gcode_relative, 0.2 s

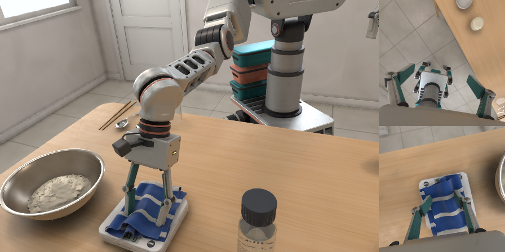R 625 -814 51, 20 -28 -94, -71 -70 6, 72. L 495 -19 284, 0 0 -100, 0 -100 0, 144. Camera 1090 -860 534, -81 28 -52, 37 93 -7

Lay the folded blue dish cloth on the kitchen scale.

T1 G91 G1 X-1.9 Y-1.5 Z-1.4 A0.8 B-0.4 C0.5 S87.5
T2 G91 G1 X0.0 Y-0.2 Z0.0
